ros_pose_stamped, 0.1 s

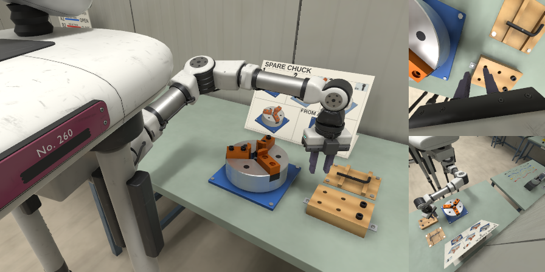R 543 -461 962, 0 1 -100, 35 -94 -1, 29. Base. Camera -149 -406 1463, 79 33 -52, 36 -93 -4
pose: {position: {x: 0.5426, y: -0.4610, z: 0.9622}, orientation: {x: -0.984, y: -0.176, z: 0.000, w: 0.005}}
gripper: {position: 0.0288}
base: {forward: 0.0000, left: 0.0000, turn_left: 0.000}

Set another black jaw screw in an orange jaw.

pose: {position: {x: 0.5118, y: -0.5023, z: 0.9504}, orientation: {x: -0.967, y: -0.253, z: 0.001, w: -0.002}}
base: {forward: 0.0002, left: 0.0001, turn_left: 0.000}
